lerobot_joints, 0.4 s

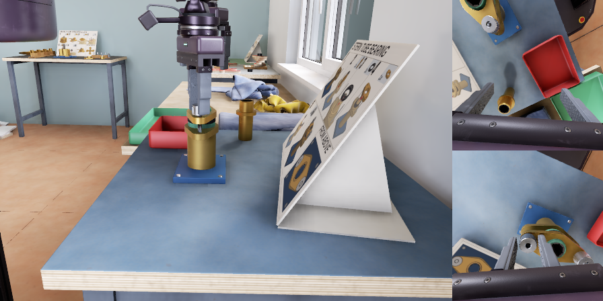R joints 108 21 -111 105 -72 12 149, 436 -53 147, 0 0 -100, -41 91 0, 34. L joints 118 44 -113 115 -79 17 -146, 433 179 205, 0 0 -100, -82 57 0, 110. Torso joints 751. Base. Camera 474 -697 273, 2 95 -31, 100 -1 2
{"right_j1.pos": 108.2, "right_j2.pos": 21.0, "right_j3.pos": -111.3, "right_j4.pos": 105.4, "right_j5.pos": -71.7, "right_j6.pos": 12.3, "right_j7.pos": 148.8, "right_grip.pos": 31, "left_j1.pos": 118.1, "left_j2.pos": 43.8, "left_j3.pos": -112.6, "left_j4.pos": 115.4, "left_j5.pos": -79.2, "left_j6.pos": 16.8, "left_j7.pos": -145.8, "left_grip.pos": 100, "t1.pos": 751.4, "forward.pos": 0.0, "left.pos": 0.0, "turn_left.pos": 0.0}

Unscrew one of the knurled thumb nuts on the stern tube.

{"right_j1.pos": 108.2, "right_j2.pos": 21.0, "right_j3.pos": -111.3, "right_j4.pos": 105.4, "right_j5.pos": -71.7, "right_j6.pos": 12.3, "right_j7.pos": 148.8, "right_grip.pos": 0, "left_j1.pos": 118.1, "left_j2.pos": 43.8, "left_j3.pos": -112.6, "left_j4.pos": 115.4, "left_j5.pos": -79.2, "left_j6.pos": 16.8, "left_j7.pos": -145.8, "left_grip.pos": 100, "t1.pos": 751.4, "forward.pos": 0.0, "left.pos": 0.0, "turn_left.pos": 0.0}
